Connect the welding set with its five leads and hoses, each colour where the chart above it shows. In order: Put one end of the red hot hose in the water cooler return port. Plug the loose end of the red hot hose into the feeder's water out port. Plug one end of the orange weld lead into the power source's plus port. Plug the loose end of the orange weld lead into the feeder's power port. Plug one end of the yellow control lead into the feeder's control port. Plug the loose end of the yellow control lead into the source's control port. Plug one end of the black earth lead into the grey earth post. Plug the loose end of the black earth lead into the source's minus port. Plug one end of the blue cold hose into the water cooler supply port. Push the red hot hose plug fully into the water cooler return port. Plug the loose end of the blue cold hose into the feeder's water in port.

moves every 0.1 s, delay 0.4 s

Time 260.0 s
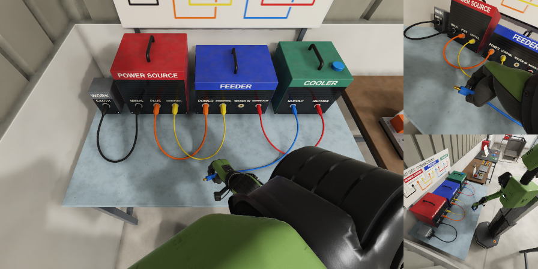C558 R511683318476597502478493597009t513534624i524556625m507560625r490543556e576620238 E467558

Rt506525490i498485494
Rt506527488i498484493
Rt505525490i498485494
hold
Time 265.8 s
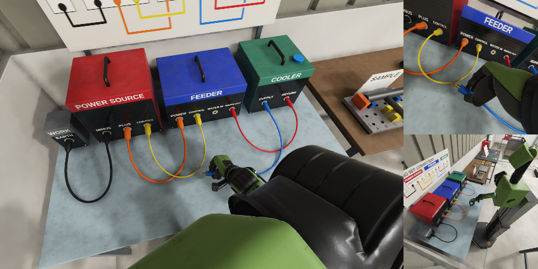C558 R512683323476597497490501599011t517533624i523559626m507559624r490543556e575622242 E467558

R505496520493517498500t502527489i497484494m499489495
R505496520493517498500
R504497519493517498500
R504497518493517498500
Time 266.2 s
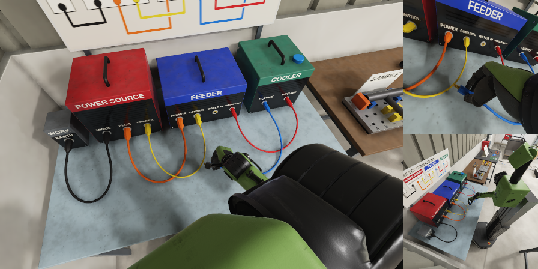C558 R514681331475596490515514598012t516532624i524559626m507560625r490543556e572626252 E467558

R504497518494517498500
R504497518494517498500m499488494
R504496517494517497500
R504496517494517497500
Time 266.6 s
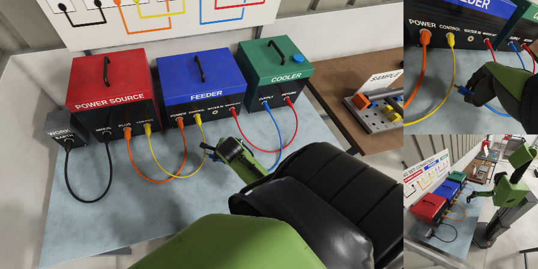C558 R516680339475596486539523589012t516532624i524559626m507560625r490543556e566629262 E467558

R504496517495518497500
R504496517495518497500
R504496517495518497500
R504497517495518497500
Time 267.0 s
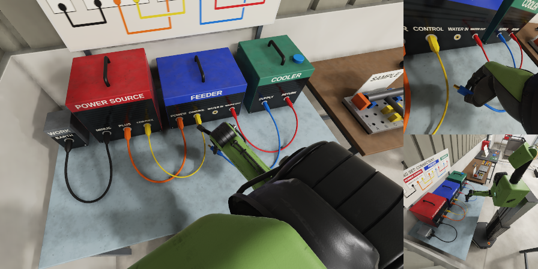C558 R518679347474595484561529574012t516532624i524559626m507560625r490543556e560630272 E467558

R504497517496518497500
R504497518496517497500
R505498520497518497500
R505499524498517497500
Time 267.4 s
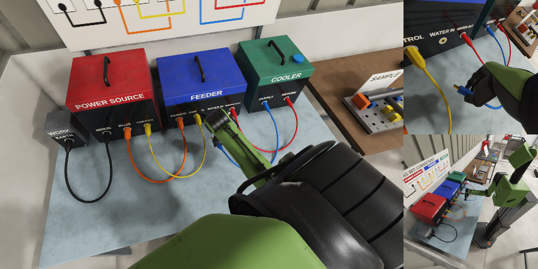C558 R519678354473595484580531552012t515532624i524559626m507560625r490543556e553630283 E467558

R505502531500514499500
R504505535502509500500t504531486i497482492m498486493
R504506530503505501500t503529488i497483493m498487494
R503504522503501501500t504533485i496482492m499485492
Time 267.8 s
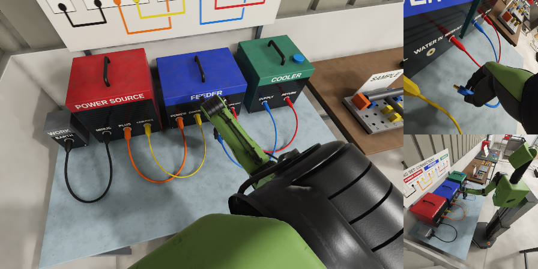C558 R521677362473595486591530527012t515532624i524559626m507560625r490543556e547628293 E467558

R502502511t505536482i495481491m500484491
Rt505535484m499484492
R501499499501500500500t504531486i497483492m498486493
Rt504527489i499484494m499488495
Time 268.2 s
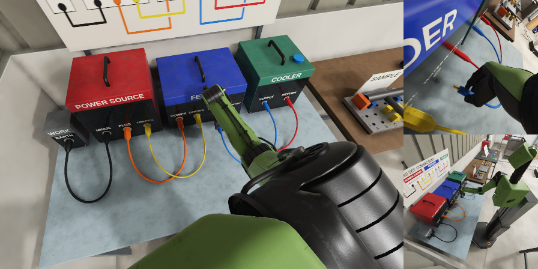C558 R523680375472595491594529517012t515532624i525558626m505560625r490543556e541623304 E467558

Rm500489495
hold
hold
R499500505500501500500
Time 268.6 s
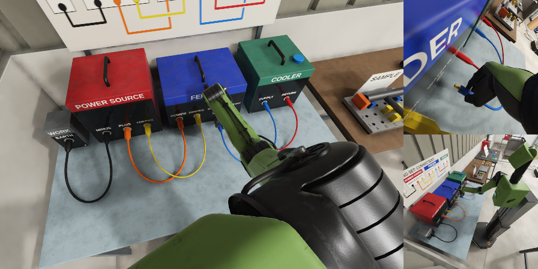C558 R523680377471596493594530518012t515533624i522559626m505560625r490543556e541622306 E467558

R498500511499501501500
R497501515499501501500
R497501516499501501500
R497500514500501501500
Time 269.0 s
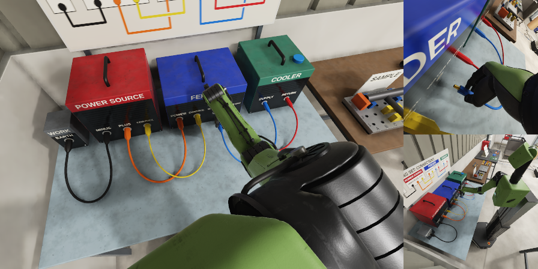C558 R523680377471596493594530518012t515532624i525559626m506560625r490543556e541622306 E467558

R498500510500501501500
R499500505
hold
hold
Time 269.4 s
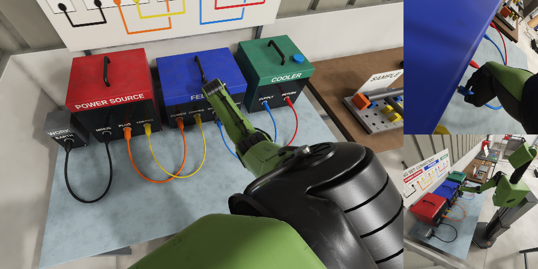C558 R522680383470595492594531516012t515532624i525559626m506560625r490543556e537619311 E467558

R500500502
R500500505
R499499507
R499499506500501500500
R499499505501501501500
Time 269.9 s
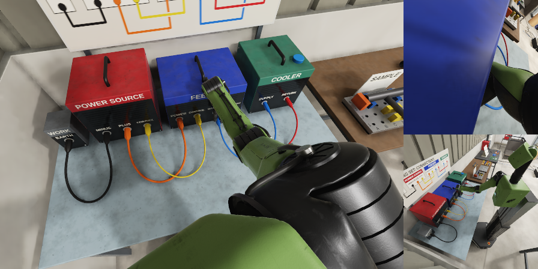C558 R521680385469595492594532515012t515532624i525559626m506560625r490543556e535617314 E467558

R499499505503501501500
R498499505504501501500t505531487i496482493m500486493
R498500506504501501500t506534484i495481491m499484491
R498500505503501501500t507537481i495479490m499482490
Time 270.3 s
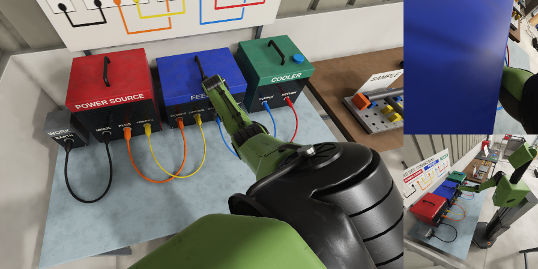C558 R521680388468595492593532514012t515532624i525559626m506560625r490543556e534615316 E467558

hold
Rm500483491
hold
hold
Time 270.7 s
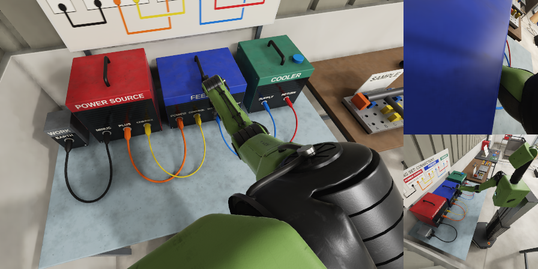C558 R521680390467594496593533514012t514533624i524559626m506560625r490543556e534616316 E467558

R499500503
R499501501t505529488i496484494m496486494
Rt502510497i499495498m498496498
Rt500499500i500501500m500501500
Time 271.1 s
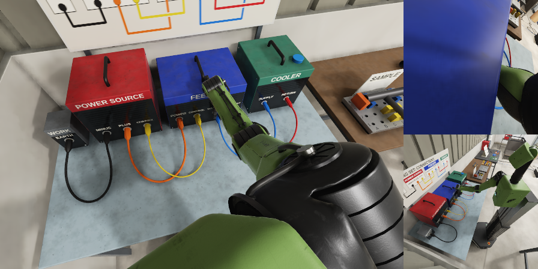C558 R521680390467594497593533514012t515532624i525558626m510560624r490543556e534616316 E467558

Rt500498500i500502500m501502500
Rt500497500i500503500m501503500
Rt500497500i500504500m501504500
Rt501494500i500509500m499508500r500498504
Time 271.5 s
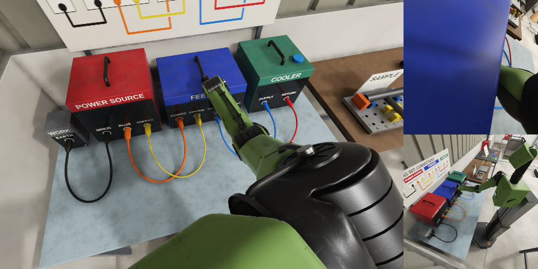C558 R521681389467594498593533514013t515532624i524558626m509560625r490543556e535616315 E467558

Rt501496500i500507500m498505501r500497506
Ri499504500m497503501r500498508
Rm498500500
Rr500500504
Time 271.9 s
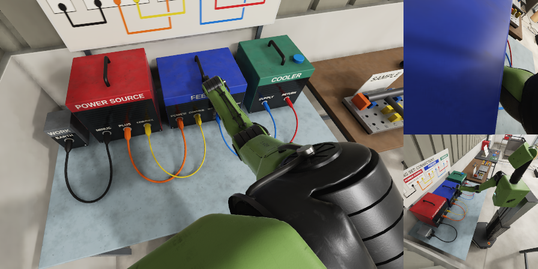C558 R521681389467594498593533514020t514528624i524562626m510564625r490543556e535616315 E467558

R500500499504500501500m499500500
R500500498509501502500
R501500496514502504500t500501500
R500500495516502505500
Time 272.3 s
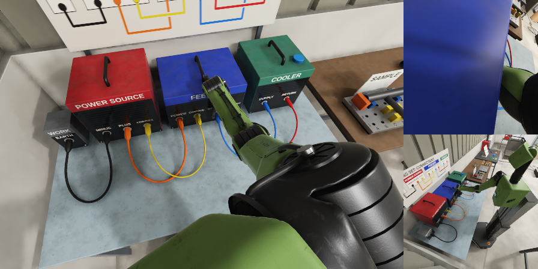C558 R521681389467594498593533514029t515524624i524569626m507569625r490540564e535616315 E467558

R500500496514502506500
R499500497512501505500
R499500499507500503500
hold
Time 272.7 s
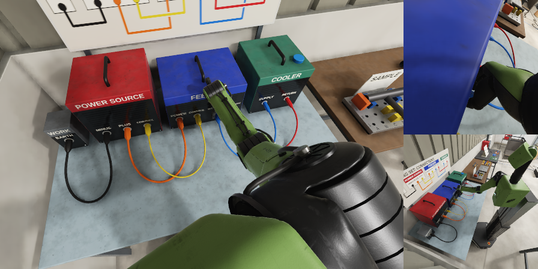C558 R521681389464593510593534517030t515524624i524569626m506569625r490540566e539620309 E467558

hold
Rt500504500i500494500m500496500
Rt500505500m500495500
Ri500493500m500495500
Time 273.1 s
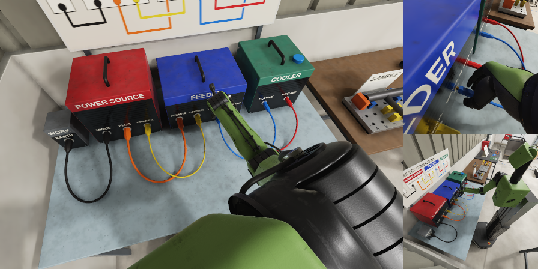C558 R521680388458587526590537522029t515525624i524569626m506569625r490540566e546625301 E467558

Rt500504500i500493500m500495500
Rt500504500i500498499m500495500
Rt500504500m500494500
Rt500506498i499493498m500497498
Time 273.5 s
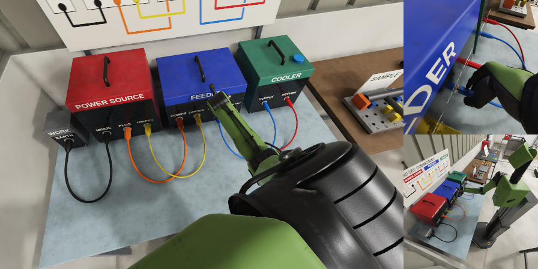C558 R521680388458587526590537522020t515529624i524564626m506565625r490540566e546624301 E467558

Rt502520493i498485496m499491495r500501498
Rt504533485i497480493m499484491r500500497
Rt504536482i496478491m499483491r500500497
Rt504537482m499482491r500500497
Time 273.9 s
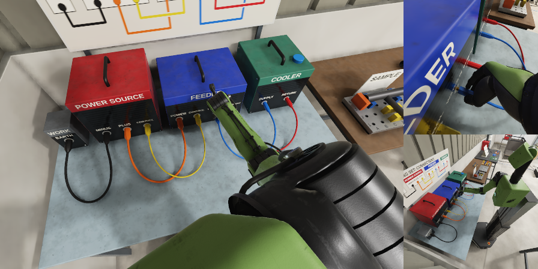C558 R521680388458587526590537522015t515531625i524562625m506561626r490540566e545624301 E467558

Rt504536482r500500497
R498499503498499499500i494478491r500500497
R496497506497499498500r500501497
R495497509498499499500
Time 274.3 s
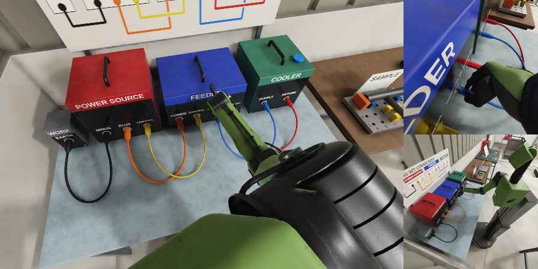C558 R521680388458587526590537522012t516533624i526559626m507560625r490540563e545624301 E467558

R494497511
R493498511t507536482r500501498
R492499512501498501500
R491499512t507536482i491483492
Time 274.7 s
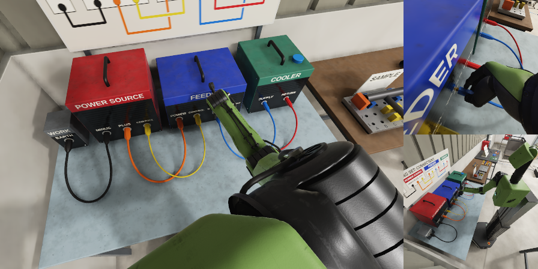C558 R521680389460589523591536521011t515533624i529558626m508560625r490541559e544624303 E467558

R492499510r500501499
R495501505
R498502499t511535483i498479491
R499502498500500500500
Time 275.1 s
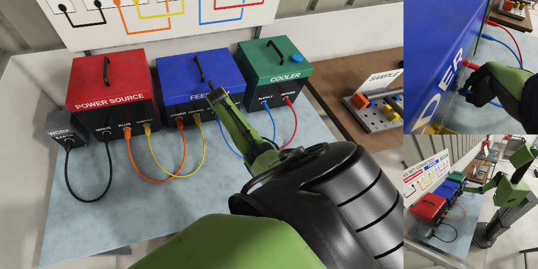C558 R520680391460589522591536521010t512533624i528556625m508560625r490542557e542623306 E467558

R499502498
hold
hold
Rt507527489i500483493m498486493
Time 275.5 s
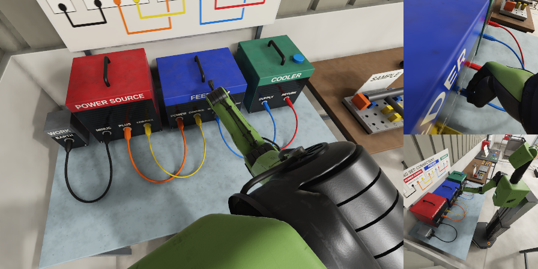C558 R520679391460589523591536522010t509534623i520558625m508560625r490543556e543623304 E467558

Rt502510497i500495498m499495498
R498505498497499499500t500499500i499501500m500501500
R498508496495498498500t506508499i502497499m498496499r500497510
R498508495t507523493i501489496m498489495r500498508
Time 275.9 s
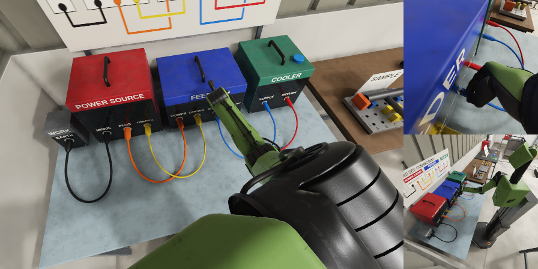C558 R521679390460589523591536521010t510534623i520558625m508560625r490543556e543623304 E467558

Rt507537484i499481492m498482491r500499503
Rt506540481i497478491m498480490r500500497
R499506498r500500497
Rr500500497
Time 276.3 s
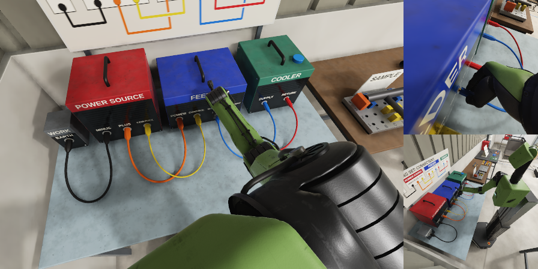C558 R520680390461590519591535521013t512532624i522559626m507561626r490541561e542623305 E467558

Rt504540480i490481491m505481490r500501497
hold
hold
Rt502531487i498484494m498486493r500501499
